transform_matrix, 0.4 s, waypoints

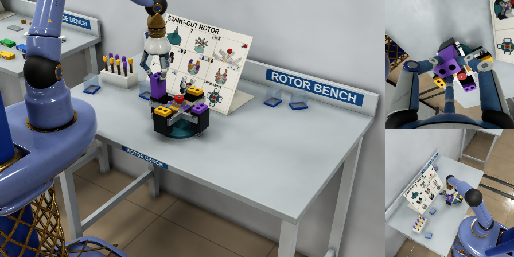R 428 -143 180, 0 0 -100, 49 -87 0, 34, tips 0 -25 146, 21 12 146, -23 13 146. Base. Camera -783 -1144 943, 69 49 -53, 57 -82 -1
matrix: 0.873 0.488 -0.002 0.428 0.488 -0.873 0.003 -0.143 -0.001 -0.004 -1.000 0.180; gripper: 0.034; thumb: 0.000 -0.025 0.146; index: 0.021 0.012 0.146; middle: -0.023 0.013 0.146
base: 0.000 0.000 0.000

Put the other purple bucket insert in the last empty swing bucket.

matrix: 0.873 0.488 -0.002 0.429 0.488 -0.873 0.002 -0.144 -0.001 -0.003 -1.000 0.176; gripper: 0.019; thumb: 0.000 -0.015 0.143; index: 0.012 0.005 0.142; middle: -0.011 0.003 0.140
